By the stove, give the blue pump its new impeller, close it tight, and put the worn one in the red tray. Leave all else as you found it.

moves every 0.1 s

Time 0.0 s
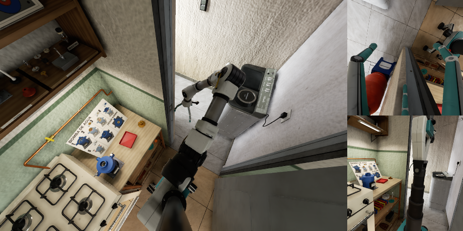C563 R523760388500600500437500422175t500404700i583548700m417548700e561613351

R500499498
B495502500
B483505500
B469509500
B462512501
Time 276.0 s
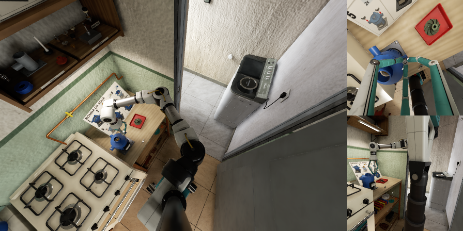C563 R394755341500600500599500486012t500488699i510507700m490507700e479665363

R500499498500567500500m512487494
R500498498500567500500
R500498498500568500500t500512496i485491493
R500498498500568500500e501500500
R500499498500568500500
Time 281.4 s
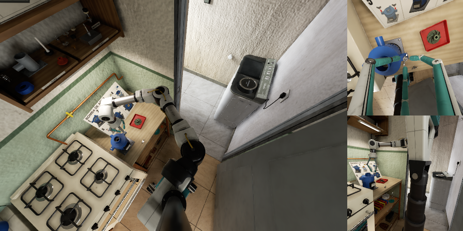C563 R395750341501600500593499536032t500478700i519511700m480511700e480663363

R500499498500431501500
R500499498500431501500
R500499499500430500500
R500499499500430500500
R500499499500430500500
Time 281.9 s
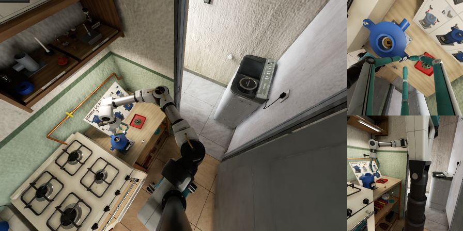C563 R395750341500600500520500598032t500478700i519511700m480511700e480663363

R500498498500431500500
R501498498500431500500
R500499498500431500500e501496501
R500499499500430500500
R500499499500440500500
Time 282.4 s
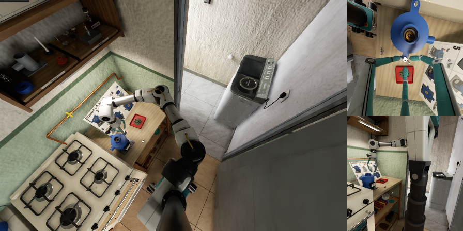C563 R395749341500600500429500570032t500478700i519511700m480511700e480661363

R500499499500457500500
R500502499500476500500
R500507499
R500513498
R500516498
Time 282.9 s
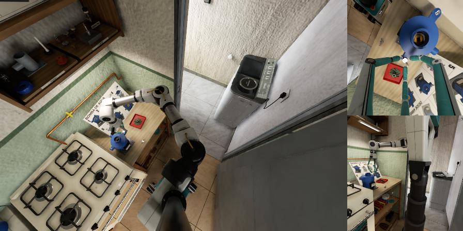C563 R395752342500600500412500547032t500478700i519511700m480511700e479662363

R501514498
hold
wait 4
R500499499
hold
R500500499
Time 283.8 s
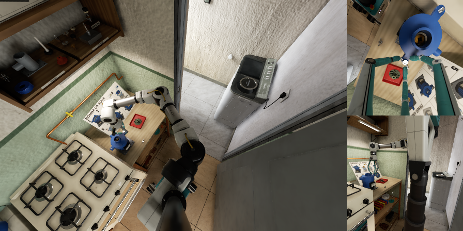C563 R395755342500600500412500547032t500478700i519511700m480511700e479664363

hold
hold
hold
Rt500503500i497498500m504498500
Rt500506500i495497500m506497500
Ri495497500m506497500
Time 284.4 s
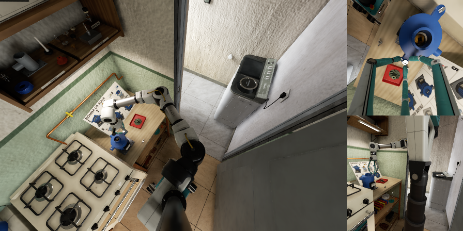C563 R395756342500600500412500547023t500482700i515509700m485509700e479664363

Rt500505500i495497500m505496500
Rt500505500i495497500m506496500
Rt500506500i495497500
Rt500506500i499499500m502500499
Rt500507499
Rt500506498i492495497m509495497
Rt500509496i485492494m515491494
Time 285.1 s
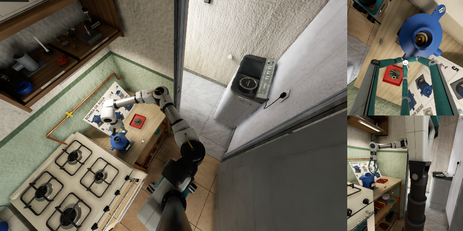C563 R395756342500600500412500547013t500488700i511507700m489506700e479664363

Rt500513494i480489492m520488492
Rt500512495i484491493m516491493
Rt500510497i487493495m513493495
R500498498500512500500
R500498498500534500500
R500498498500554500500
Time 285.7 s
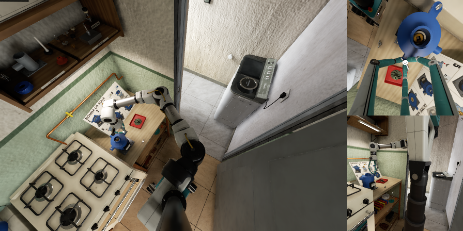C563 R395756341500600500418500558012t500488700i511506700m489506700e479664363

R500498498500566500500
R500499498500570500500
R500499498501571500500
R500499498501571500500
R499498498500571500500e500500500
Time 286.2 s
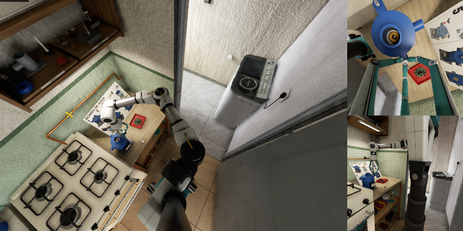C563 R395756341500600500502500600012t500488700i511506700m489506700e479666363

R499498499500572500500
R499498499500572500500
R499499499500572500500
R500499499500572500500t500511496i484492493m514491494
R500498499500572500500t500511496i482491493m516490494
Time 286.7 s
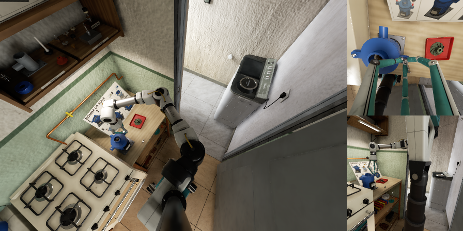C563 R394756341500600499586500550012t500488700i511506700m489506700e479666363

R500498499501571500500t500513495i480490492m518489493
R500498499501571500500t500509497i486494495m513493495
R501499499500571500500
R501499499500572500500e502501501
R501499499500572500500i485493494
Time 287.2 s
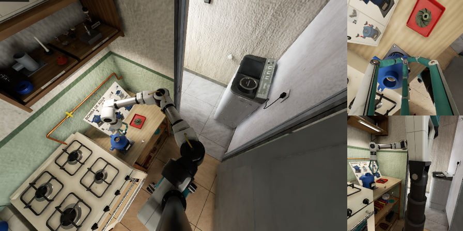C563 R394756341500600499588500453012t500488699i511507700m489506700e480668363

R501499499500572500500
R501499498500571500500
R501499498500571500500
R501499498500571499500
R501499498500572499500
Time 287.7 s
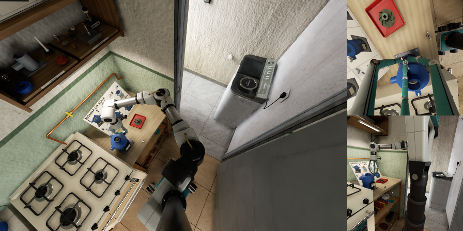C563 R395756342499600500506500400012t500488699i511507700m489506700e481668363

R500499498500572500500
R500498498500572500500
R500498498500571500500
R500499497500559500500
R500498497500538500500m514494495
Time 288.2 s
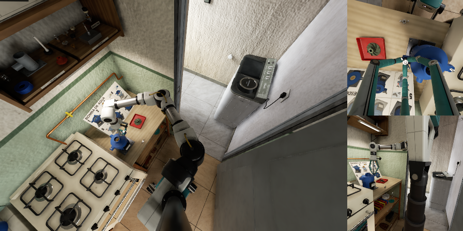C563 R395756342500600500419500441012t500488699i511506700m489506700e481670362

hold
Rt500510496i483493493m515493494
Rt500512496i482492493m517492494
Rt500513495i480491492m518491493
Rt500510497i485493495m514493495
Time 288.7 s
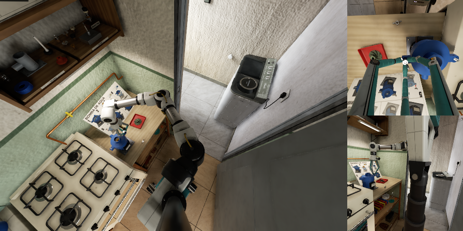C563 R395756342500600500411500455012t500488699i510506700m490506700e481671362

Rt500503499i495498498m504497498
Rt500499500i501500500m499500500
Rt500499500i501501500m499501500
R500499498t500498500i502501500m499501500
Rt500498500i502502500m498502500
Rt500495500i505503500m495503500
Rt500491499i507504499m493504499
Rt500491499
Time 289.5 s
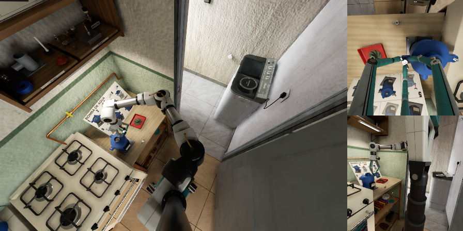C563 R395756342500600500411500454027t500480700i517510700m483510700e481671362

Rt500497500i503501500
R500498499
R500493499500498500500t500502500e501494501
R500487499500496500500t500501500
R500483499500495500500
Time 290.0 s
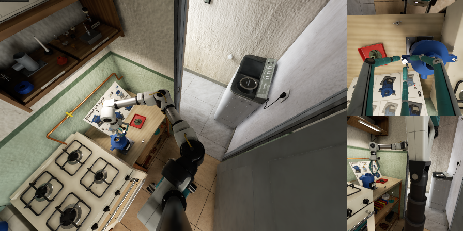C563 R395755342500600500412500453033t500477699i520511700m480511699e481670362

R500483499501491500500
R500487499501474500500
R500492499500454500500
R501496499500440500500
R501498499500434500500
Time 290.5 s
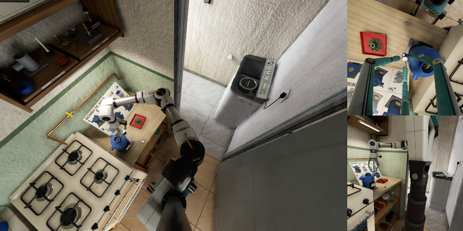C563 R394750342500600500440500420033t500477699i520511700m480511699e481667363

R501498498500432500500
R501499498500431500500
R500499498500431500500
R500499499500431500500
R500499499500431500500
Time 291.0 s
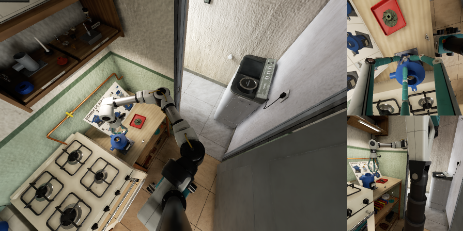C563 R394750342500600499533499406033t500477699i520511700m480511699e481667363

R500499499500431500500
R500499498500431500500
R500498498500431501500e500495501
R500498498500431501500
R500498498500431501500
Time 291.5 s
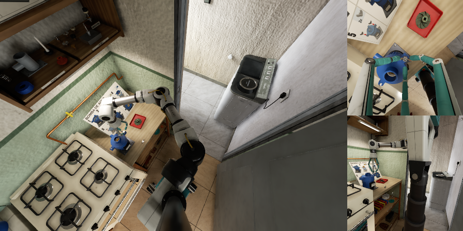C563 R394750341500600499597500476033t500477699i520511700m480511699e480665363

R501499498500431500500
R501499498500431500500
R500499499500431500500
R500498499500431500500
R500498498500431501500
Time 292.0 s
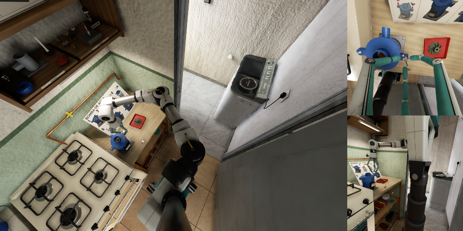C563 R395750341501600499574500568033t500477699i520511700m480511699e480664363

R500498498500431501500
R500499498500431500500
R500499499500431500500
R500498499500431500500
R500498499500431500500e501495501
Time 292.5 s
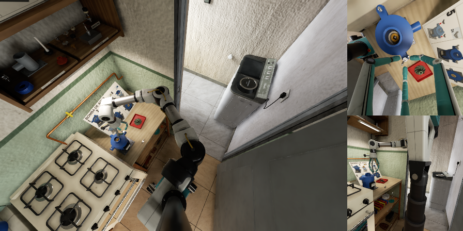C563 R395750341501600500484500599033t500477699i520511700m480511699e480664363

R500498499500431500500
R500499499500434500500
R500499498500449500500
R501500498500467500500
R501505498
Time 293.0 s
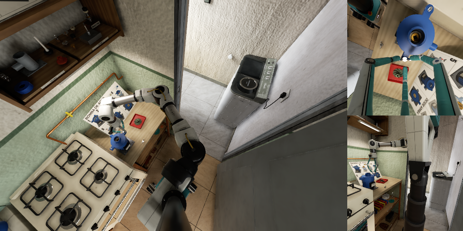C563 R395749342500600500417500555033t500477699i520511700m480511699e480662363

R501510499
R501515499500498500500
R501516499
R501512499
hold
